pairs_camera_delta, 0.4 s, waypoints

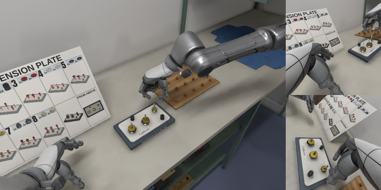R 45 12 732, 5 77 63, -99 -6 15, 14, tips 16 29 122, 18 72 124, 7 47 80, -11 43 71. L -185 200 564, 41 46 79, 32 74 -60, 104, tips 9 10 133, 25 -112 135, 6 -113 135, -11 -113 131. Base. Camera 601, -4 -73 -68

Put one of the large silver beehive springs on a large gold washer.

R: position x=+34 y=-112 z=+106 rotation rx=+4.7 ry=+15.2 rz=+14.4 grip=-1 thumb thumb_x=+0 thumb_y=+0 thumb_z=+0 index index_x=+0 index_y=+0 index_z=+0 middle middle_x=+0 middle_y=+0 middle_z=+0 ring ring_x=+0 ring_y=+0 ring_z=+0 | L: position x=+0 y=+0 z=+0 rotation rx=-0.1 ry=+0.0 rz=+0.0
